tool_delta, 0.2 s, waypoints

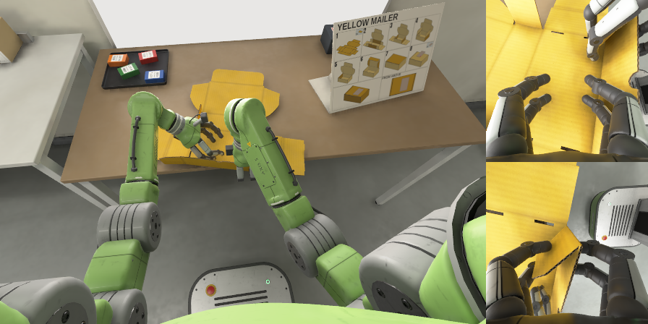R 7 662 352, 1 100 0, 10 0 -99, 23, tips 19 -28 131, 18 11 127, -18 10 127, -18 -38 147. L -89 657 436, 64 77 5, 8 0 -100, 52, tips 19 34 146, 18 -34 147, -18 -34 146, -18 34 146. Base. Camera 1434, 0 87 50, 100 0 0

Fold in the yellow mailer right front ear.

R499500500500500500485t500502499i500496498m500500500r500499500 L497490504500500500501t500500500i500500500m500500499r500500500 B500500500
